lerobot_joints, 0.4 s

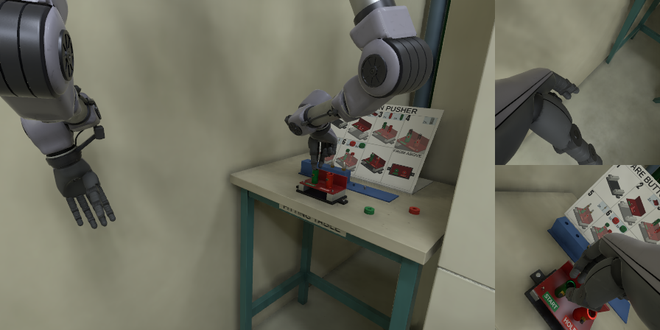R joints -34 9 104 -29 -50 70, 247 -387 958, 0 0 -100, 66 -75 0, 16, tips 15 32 124, 22 62 125, 5 62 125, -11 40 66, -27 37 59. L joints -39 6 114 21 -70 8, 129 230 934, -52 -32 -79, -84 1 54, 96, tips 15 12 123, 26 -105 124, 5 -106 125, -16 -106 122, -40 -102 103. Torso joints 730. Base. Camera -562 150 1253, 89 -33 -30, -35 -94 1
{"right_j1.pos": -34.5, "right_j2.pos": 9.2, "right_j3.pos": 103.8, "right_j4.pos": -29.0, "right_j5.pos": -50.0, "right_j6.pos": 70.3, "right_grip.pos": 16, "right_thumb_x.pos": 15.2, "right_thumb_y.pos": 31.6, "right_thumb_z.pos": 124.3, "right_index_x.pos": 21.8, "right_index_y.pos": 62.2, "right_index_z.pos": 125.0, "right_middle_x.pos": 5.0, "right_middle_y.pos": 62.1, "right_middle_z.pos": 125.5, "right_ring_x.pos": -11.3, "right_ring_y.pos": 40.2, "right_ring_z.pos": 65.8, "right_little_x.pos": -27.0, "right_little_y.pos": 37.4, "right_little_z.pos": 59.3, "left_j1.pos": -38.6, "left_j2.pos": 5.8, "left_j3.pos": 113.9, "left_j4.pos": 20.9, "left_j5.pos": -69.9, "left_j6.pos": 7.8, "left_grip.pos": 100, "left_thumb_x.pos": 15.0, "left_thumb_y.pos": 12.0, "left_thumb_z.pos": 123.1, "left_index_x.pos": 25.9, "left_index_y.pos": -105.4, "left_index_z.pos": 124.4, "left_middle_x.pos": 5.0, "left_middle_y.pos": -106.2, "left_middle_z.pos": 125.3, "left_ring_x.pos": -16.1, "left_ring_y.pos": -106.3, "left_ring_z.pos": 121.7, "left_little_x.pos": -39.7, "left_little_y.pos": -102.0, "left_little_z.pos": 103.2, "t1.pos": 730.0, "forward.pos": 0.0, "left.pos": 0.0, "turn_left.pos": 0.0}

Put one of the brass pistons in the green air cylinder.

{"right_j1.pos": -32.2, "right_j2.pos": 11.5, "right_j3.pos": 109.8, "right_j4.pos": -24.2, "right_j5.pos": -57.5, "right_j6.pos": 66.1, "right_grip.pos": 24, "right_thumb_x.pos": 15.2, "right_thumb_y.pos": 27.8, "right_thumb_z.pos": 124.3, "right_index_x.pos": 21.8, "right_index_y.pos": 66.1, "right_index_z.pos": 125.0, "right_middle_x.pos": 5.0, "right_middle_y.pos": 65.9, "right_middle_z.pos": 125.5, "right_ring_x.pos": -11.4, "right_ring_y.pos": 40.2, "right_ring_z.pos": 66.0, "right_little_x.pos": -27.2, "right_little_y.pos": 37.4, "right_little_z.pos": 58.8, "left_j1.pos": -38.5, "left_j2.pos": 5.9, "left_j3.pos": 113.9, "left_j4.pos": 20.9, "left_j5.pos": -70.0, "left_j6.pos": 7.8, "left_grip.pos": 100, "left_thumb_x.pos": 15.0, "left_thumb_y.pos": 12.0, "left_thumb_z.pos": 123.1, "left_index_x.pos": 25.9, "left_index_y.pos": -105.4, "left_index_z.pos": 124.4, "left_middle_x.pos": 5.0, "left_middle_y.pos": -106.2, "left_middle_z.pos": 125.3, "left_ring_x.pos": -16.1, "left_ring_y.pos": -106.3, "left_ring_z.pos": 121.7, "left_little_x.pos": -39.7, "left_little_y.pos": -102.0, "left_little_z.pos": 103.2, "t1.pos": 729.9, "forward.pos": -0.1, "left.pos": 0.1, "turn_left.pos": 0.0}
